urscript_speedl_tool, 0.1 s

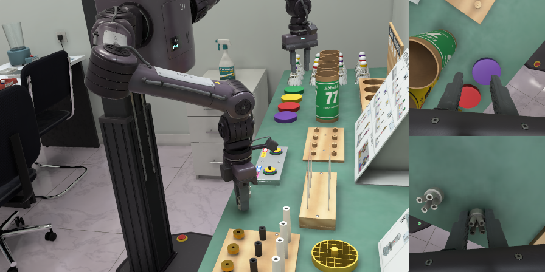R 33 599 975, 0 100 0, 31 -1 -95, 21. L 289 412 1510, 0 100 0, -98 0 -21, 36. Camera 618, -4 38 92, 99 11 0

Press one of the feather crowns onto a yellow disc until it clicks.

speedl(in_tool([0.068, -0.065, -0.105, 0.01, 0.01, -0.09]), a=5) # right
rq_move(231) # right
speedl(in_tool([0.004, 0.002, -0.001, 0.00, 0.00, 0.00]), a=5) # left
rq_move(172) # left
